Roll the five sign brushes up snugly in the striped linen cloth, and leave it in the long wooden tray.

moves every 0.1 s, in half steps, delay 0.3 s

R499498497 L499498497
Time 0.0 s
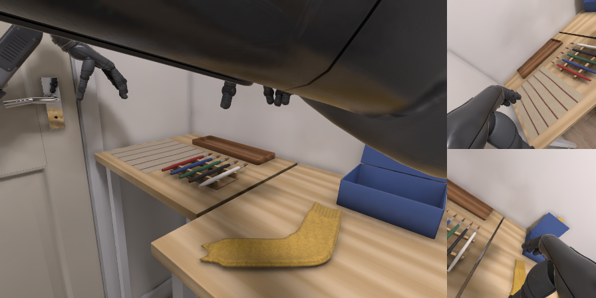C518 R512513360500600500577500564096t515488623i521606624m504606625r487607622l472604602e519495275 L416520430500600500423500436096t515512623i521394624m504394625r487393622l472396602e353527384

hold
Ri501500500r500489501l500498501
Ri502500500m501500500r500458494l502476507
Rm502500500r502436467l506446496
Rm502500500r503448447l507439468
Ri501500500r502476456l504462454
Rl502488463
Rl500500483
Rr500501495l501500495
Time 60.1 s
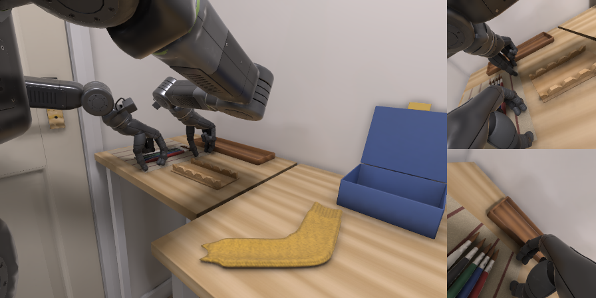C518 R484565448514599490569497572037t514521624i524573625m506573625r490540566l478539560e510510373 L452565416516598492438503421037t515479624i524427625m506427625r490460566l479461560e361507362

Rt502499501i500501501 Lt500501501
R498506496t501502501i500499501m500497500 Lt500499501i500502501m500502501
Rt501505500i500495500m500495500 L498508499t500496500i500504500m500504500
R497508493t501506500i500494500m500495500 L500508500t500495500i500505500m500505500
R495508492497500501500t501506500i500493500m500495500 L501508503t500494500i500506500m500505500
R495508492t501506500i500493500m500495500 L502508504i500505500m500505500
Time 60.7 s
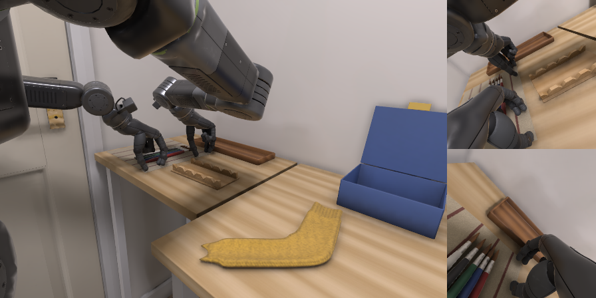C518 R484565448514599490569497572036t514521625i523572626m506572625r490540566l478539560e510510373 L452565416516598492438503421037t515479625i524427626m506427625r490460566l479461560e361507362

R494508491t501506500i500492499m500495500 L504508505t500493499i500505500m500505500
R492508490t501505500i500491499m500495500 L502508504t500492499i500506500m500505500
R492508490t500505500i500491499m500495500 L502508504i500505500m500505500
R492508490t500505500i500492500m500495500 L501508503i500505500m500504500
R490508489t500505500i500492499m500495500 L501508503t499496500i500506500m500504501
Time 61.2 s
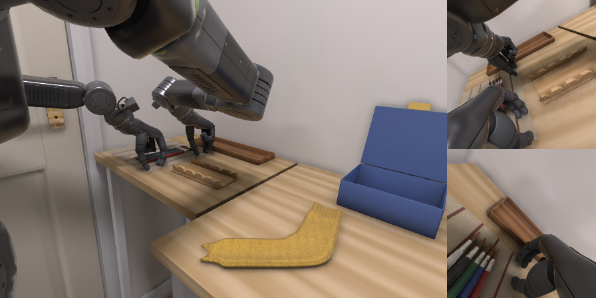C518 R484565447514599491569497572022t515529625i524568626m506564625r490540566l478539560e510510373 L453565416515598491438503421026t515477625i524435625m506435625r490460566l479461560e363507362

R490510489t500505500i500491499m500495500 L501508503t499496500i500505500m500504501
R490510489t500505500i500490499m500495500 L502508504t499495500i500506500m500504501
R492510490t500506500m500495500 L501508503t500495500i500506500m500504501
R492510490t500506500i499492499m500494500 L501508503t500495500i500506500m500504501
R492510490t500507500i499492499m500494500 L501508503t500495500i500507499m500504501
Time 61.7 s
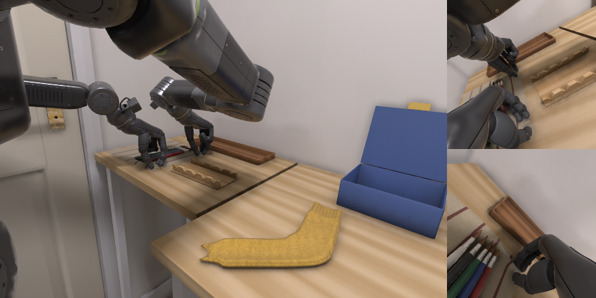C518 R483565446514599491570497572007t515536625i524559626m506556626r490540566l478539560e510511373 L454565418516598492438503421012t515470624i524444626m506442625r490460566l479461560e364507362

R490510489t500506499i499492498m500494499 L499508502t500495500m500504501
R490510489i499495499m500497499 L499508502t500495500m500504501
Rt500510497i498494498m499494497r500500499l501500499 Lt500494500m500504501
R494508491t501515494i498492497m499491495r500500497l501500497 L497508498t500493499
R494502494t502519493i497491496m499490494e502494501 L495502497t500492499m500502500
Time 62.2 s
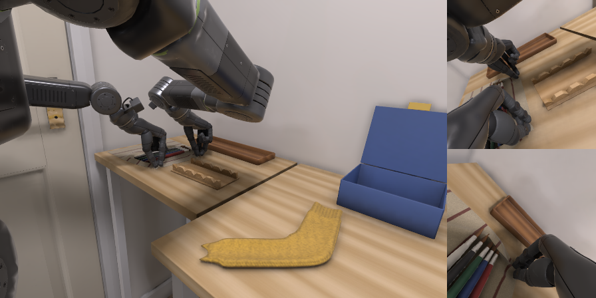C518 R482565445514599491570497572000t515541626i525552626m507551627r490540566l478539560e510511373 L455565419516598492438504421000t515464625i524453625m506450625r490460566l479461560e366507362

R495494497r500500497l501500497 L492496497m500501500
R492484502m498490495r500500497l501501497 L490486501t500490497i499502499m499503498r500500499l500500499
R490472505 L488476504t501485495i498505498m499507497r500500497l500500497
R487466506t500513495i499493497m498492496r500500497l500500498 L489468507t501482493i497507497m499509495l501500497
R489470507t500510497i499495498m498494497r500501497l500500498 L489470507t501487495i499504498m500507496r500500497
